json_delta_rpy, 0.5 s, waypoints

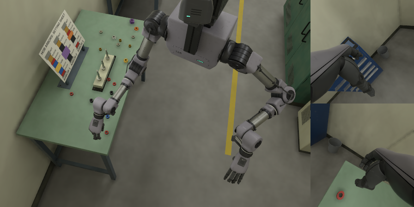R 511 -349 117, 0 0 -100, 98 18 0, 39, tips 15 20 124, 23 74 125, 5 74 125, -11 40 66, -27 37 59. L 408 432 305, 0 0 -100, -100 0 0, 96, tips 15 12 123, 26 -105 124, 5 -106 125, -16 -106 122, -40 -102 103. Base. Camera 963 224 1677, -45 -21 -87, -47 88 3

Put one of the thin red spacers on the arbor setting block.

{"right": {"position": {"x": -57.4, "y": -9.7, "z": -63.8}, "rotation": {"roll": 0.2, "pitch": 0.1, "yaw": 34.6}, "thumb": {"thumb_x": 0.1, "thumb_y": -0.2, "thumb_z": 0.0}, "index": {"index_x": -0.1, "index_y": -0.1, "index_z": 0.2}, "middle": {"middle_x": 0.0, "middle_y": -0.4, "middle_z": 0.1}, "ring": {"ring_x": 0.0, "ring_y": -0.2, "ring_z": -0.7}, "little": {"little_x": -0.2, "little_y": 0.0, "little_z": 0.1}}, "left": {"position": {"x": -0.5, "y": -0.4, "z": -0.3}}, "base": {"forward": 0.0, "left": 0.1, "turn_left": 0.0}}
